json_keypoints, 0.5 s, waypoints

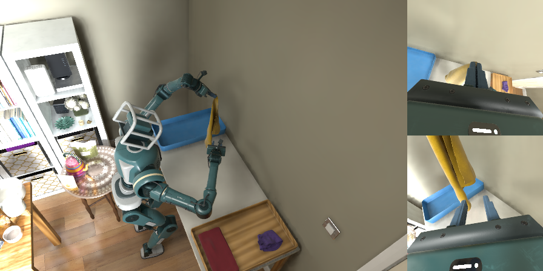R 527 -28 1095, 44 82 -38, 88 -47 0, 37. L 540 103 1382, 77 -14 -62, 1 -97 24, 2. Base. Camera -37 -1085 2451, 27 62 -73, 93 -36 4
{"right": {"points": [474.7, -125.6, 1140.0, 502.3, -14.2, 1094.9, 552.2, -40.9, 1095.1]}, "left": {"points": [446.8, 120.4, 1455.9, 539.6, 92.4, 1384.3, 539.5, 113.7, 1379.1]}, "base": [0.0, 0.0, 0.000]}

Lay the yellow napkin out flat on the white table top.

{"right": {"points": [460.7, -112.0, 1139.1, 502.8, -5.0, 1096.1, 545.4, -34.2, 1096.2]}, "left": {"points": [449.4, 100.6, 1451.8, 548.7, 91.4, 1384.3, 545.0, 110.5, 1379.3]}, "base": [0.0, -0.1, 0.000]}
